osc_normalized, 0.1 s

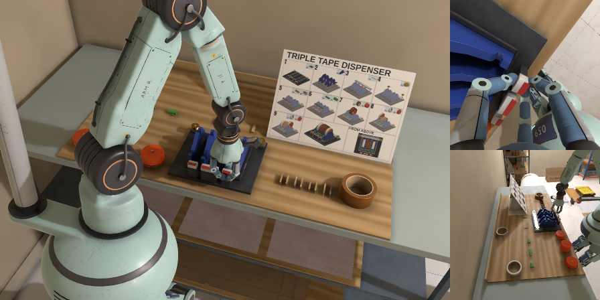R 252 -194 70, 0 0 -100, -100 -3 0, 8, tips 0 -23 146, 5 3 146, -6 3 146. Base. Camera -612 -445 1035, 69 21 -69, 32 -95 3

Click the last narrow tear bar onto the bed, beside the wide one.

[0.000, 0.000, -0.006, 0.000, 0.000, 0.000, 0.93, 0.000, 0.023, -0.013, -0.026, -0.019, -0.023, 0.031, -0.019, -0.024, 0.000, 0.000, 0.000]
